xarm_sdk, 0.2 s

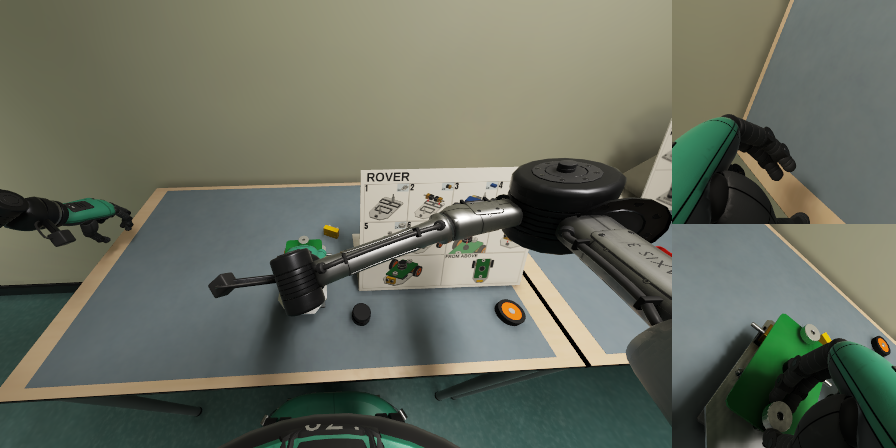R 354 65 899, -1 1 -100, 100 8 -1, 19, tips 14 28 124, 24 63 124, 6 62 124, -10 43 56, -22 42 51. L 540 593 870, 13 26 -96, -90 44 0, 37, tips 15 -21 124, 23 -72 125, 7 -72 125, -10 -40 66, -22 -39 59. Base. Head -2 42. Camera 118 -2 1340, 68 -2 -73, -3 -100 0
right.set_servo_cartesian([354.0, 64.8, 898.6, -179.4, -0.6, 94.5])
right.set_gripper_position(168)
right.move_thumb(14.3, 28.5, 124.0)
right.move_index(23.7, 62.6, 124.4)
right.move_middle(6.5, 62.4, 124.3)
right.move_ring(-10.0, 43.3, 55.6)
right.move_little(-21.7, 41.6, 50.7)
left.set_servo_cartesian([540.2, 592.9, 869.9, -179.8, 17.2, -116.0])
left.set_gripper_position(325)
left.move_thumb(15.1, -20.8, 124.3)
left.move_index(23.4, -72.5, 125.2)
left.move_middle(6.7, -72.5, 125.2)
left.move_ring(-10.1, -40.2, 66.0)
left.move_little(-21.8, -39.4, 59.5)
base.move(0.0, 0.0, 0.0)
head.move(-1.7, 42.5)

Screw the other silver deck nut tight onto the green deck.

right.set_servo_cartesian([355.1, 63.9, 899.3, -179.4, -0.1, 64.5])
right.set_gripper_position(35)
right.move_thumb(14.3, 41.7, 120.8)
right.move_index(22.9, 58.8, 123.0)
right.move_middle(6.3, 59.1, 122.9)
right.move_ring(-10.2, 43.6, 55.4)
right.move_little(-21.0, 40.8, 51.4)
left.set_servo_cartesian([540.5, 592.8, 870.0, -179.8, 17.2, -116.0])
left.set_gripper_position(326)
left.move_thumb(14.9, -20.1, 123.5)
left.move_index(23.4, -72.6, 125.6)
left.move_middle(6.4, -72.7, 124.9)
left.move_ring(-10.2, -40.1, 65.9)
left.move_little(-21.5, -39.4, 59.5)
base.move(0.0, 0.1, 0.0)
